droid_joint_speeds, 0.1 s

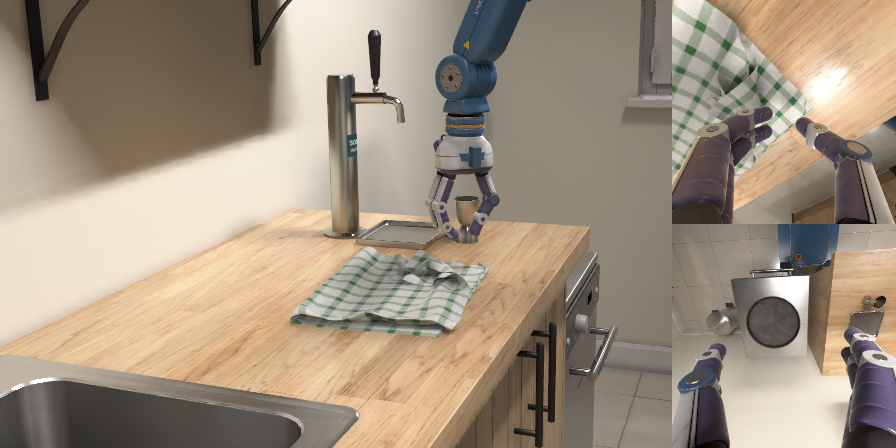R joints 164 1 84 -1 -79 -90, 532 -233 1334, 0 0 -100, 0 100 0, 126, tips 0 -75 146, 12 74 147, -12 74 147. L joints 137 26 112 -45 -27 68, 488 331 984, 2 2 -100, -71 -70 -3, 25, tips 0 22 145, 12 -20 146, -12 -21 146. Torso joints 838. Camera 76 1709 1340, 40 -88 -23, -91 -41 -4

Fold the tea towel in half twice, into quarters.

[0.00, -0.02, 0.00, 0.01, 0.00, 0.00, 0.00, 0.000, 0.000, 0.000, 0.000, 0.000, 0.000, 0.000, 0.000, 0.000, -0.09, -0.13, 0.19, -0.18, 0.28, 0.27, 0.79, 0.000, 0.000, 0.000, 0.000, 0.000, 0.000, 0.000, 0.000, 0.000, 0.000]
